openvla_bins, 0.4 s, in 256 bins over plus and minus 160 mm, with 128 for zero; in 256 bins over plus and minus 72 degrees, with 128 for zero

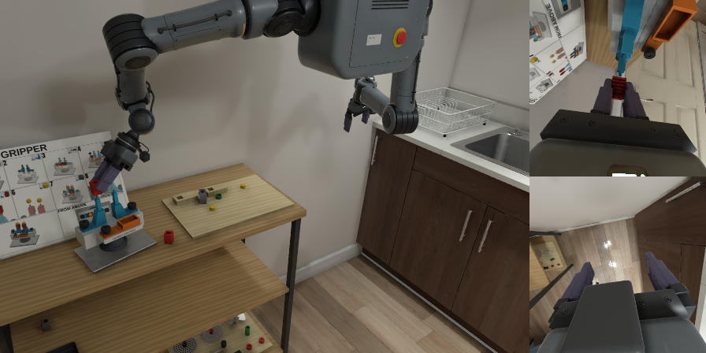R 397 -227 1776, -1 69 72, 83 -40 39, 94. L -453 22 1115, -53 84 -12, 71 36 -61, 23. Base. Camera 775, 4 -88 -47

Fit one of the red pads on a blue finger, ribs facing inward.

128 128 128 128 128 128 255 129 136 131 127 127 128 58 128 128 128
